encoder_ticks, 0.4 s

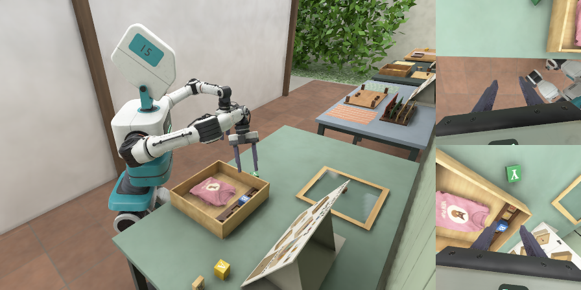R joints 111 11 -109 82 97 -100 -6, 507 -134 143, 10 -43 -90, 93 -27 24, 66. L joints 103 52 -91 110 101 -96 24, 425 231 136, 0 0 -100, -56 -83 0, 60. Torso joints 290. Base. Camera 352 -1090 801, 2 88 -48, 100 -4 -3
3315,2176,810,2978,3151,905,1980,66,3220,2641,1011,3295,3196,957,2320,60,290,0,0,2048

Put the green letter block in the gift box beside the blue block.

3288,2151,842,2879,3188,911,2099,66,3220,2642,1011,3295,3196,957,2320,60,290,0,0,2048
